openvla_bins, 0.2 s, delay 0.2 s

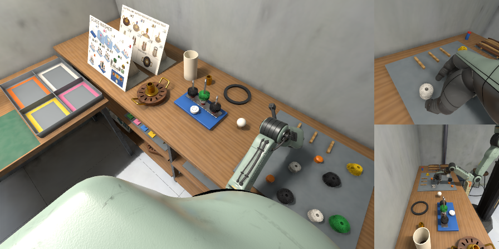R 423 53 795, 6 16 98, 99 14 -9, 35, tips 19 19 149, 20 93 150, 8 53 90, -13 49 79. Base. Camera 767, 0 -57 -82

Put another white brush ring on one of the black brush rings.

129 128 128 128 128 128 77 128 128 128 128 128 128 128 128 128 128 128 128 128 128 128
